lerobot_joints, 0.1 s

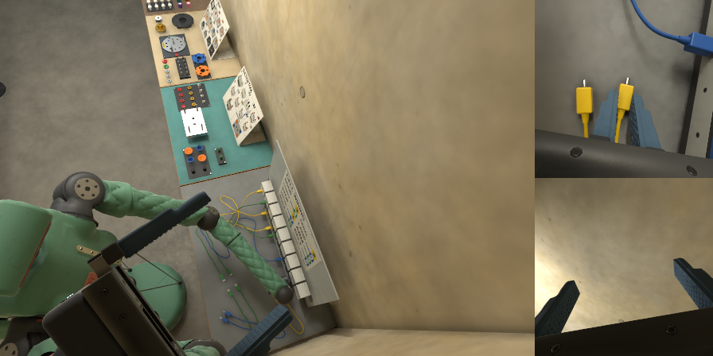R joints 113 1 0 83 42 -102 31, 635 -125 2211, 77 64 0, 59 -72 -36, 110. L joints 47 8 -62 62 30 -112 152, 821 51 868, -16 47 -87, 95 32 0, 15. Torso joints 931. Base. Camera 636 -172 2463, 9 45 -89, 100 -1 10
{"right_j1.pos": 113.0, "right_j2.pos": 1.1, "right_j3.pos": 0.1, "right_j4.pos": 83.0, "right_j5.pos": 41.7, "right_j6.pos": -101.9, "right_j7.pos": 31.0, "right_grip.pos": 100, "left_j1.pos": 47.0, "left_j2.pos": 8.1, "left_j3.pos": -61.9, "left_j4.pos": 62.3, "left_j5.pos": 29.9, "left_j6.pos": -111.8, "left_j7.pos": 151.8, "left_grip.pos": 13, "t1.pos": 930.9, "forward.pos": 0.0, "left.pos": 0.0, "turn_left.pos": 0.0}

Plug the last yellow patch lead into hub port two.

{"right_j1.pos": 113.0, "right_j2.pos": 1.2, "right_j3.pos": 0.1, "right_j4.pos": 83.0, "right_j5.pos": 41.7, "right_j6.pos": -101.9, "right_j7.pos": 31.0, "right_grip.pos": 100, "left_j1.pos": 47.4, "left_j2.pos": 7.8, "left_j3.pos": -61.6, "left_j4.pos": 62.9, "left_j5.pos": 30.0, "left_j6.pos": -112.8, "left_j7.pos": 152.0, "left_grip.pos": 0, "t1.pos": 930.9, "forward.pos": 0.0, "left.pos": 0.0, "turn_left.pos": 0.0}
